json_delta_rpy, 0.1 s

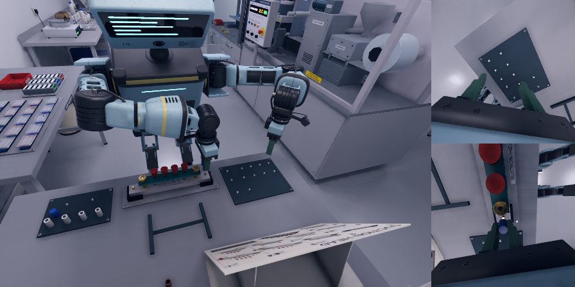R 420 102 101, 0 0 -100, -100 -8 0, 18. L 433 369 151, 0 0 -100, 71 -70 0, 70. Base. Camera 947 -57 657, -73 27 -63, 30 95 6

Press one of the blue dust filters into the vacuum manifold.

{"right": {"grip": 0.00}}
